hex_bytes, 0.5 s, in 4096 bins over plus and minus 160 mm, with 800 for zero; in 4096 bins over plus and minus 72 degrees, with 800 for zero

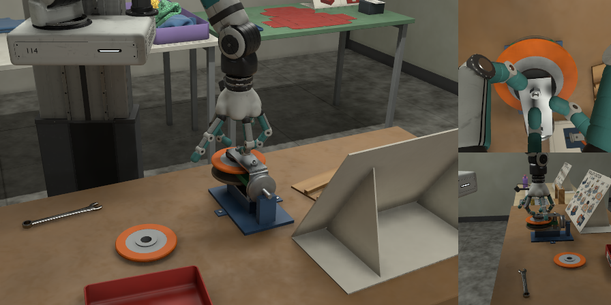R 24 543 1107, 0 100 2, 83 1 -56, 38, tips 0 -27 133, 113 -36 129, 16 22 133, -16 22 132, -112 -37 129. Camera 664, 0 45 89, 100 -1 0

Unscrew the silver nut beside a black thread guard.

800800800800800800DC28008658008008008007C47AC80383B7A480D800800800
